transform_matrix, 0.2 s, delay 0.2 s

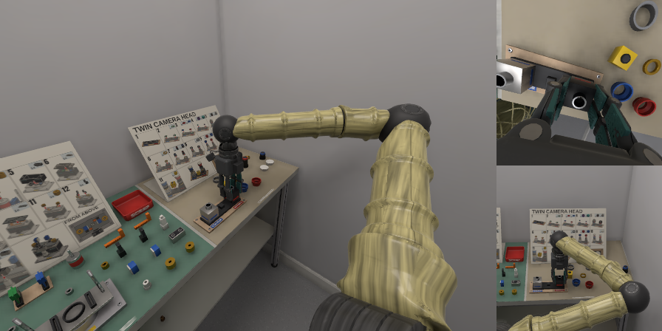R 569 -377 60, -1 -1 -100, 19 -98 1, 42. Base. Head -41 31. Camera 118 -61 491, 64 -57 -51, -66 -75 0
matrix: 0.983 0.186 -0.007 0.569 0.186 -0.983 -0.007 -0.377 -0.009 0.005 -1.000 0.060; gripper: 0.042
base: 0.000 0.000 0.000
head: -0.723 0.536

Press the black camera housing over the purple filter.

matrix: 0.983 0.186 -0.007 0.569 0.186 -0.983 -0.007 -0.377 -0.008 0.006 -1.000 0.050; gripper: 0.029
head: -0.722 0.537
